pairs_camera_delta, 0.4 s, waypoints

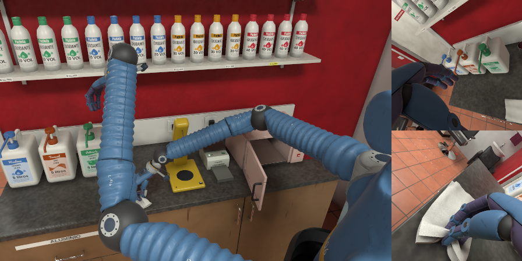R -256 317 1328, -7 87 48, -94 10 -33, 4, tips 15 32 144, 23 52 142, 6 51 142, -10 47 137. L -302 -69 998, -3 87 50, 87 27 -42, 116, tips 15 27 139, 23 -111 142, 6 -111 142, -10 -112 137. Camera 1821, 3 -87 -50

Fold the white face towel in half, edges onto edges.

R: position x=-3 y=+2 z=-1 rotation rx=+0.1 ry=+0.0 rz=-0.2 grip=-4 thumb thumb_x=+1 thumb_y=+11 thumb_z=+0 index index_x=-1 index_y=-4 index_z=-2 middle middle_x=-1 middle_y=-4 middle_z=-2 ring ring_x=+0 ring_y=+0 ring_z=+1 | L: position x=+0 y=+0 z=+0 rotation rx=-0.2 ry=+0.0 rz=-0.1
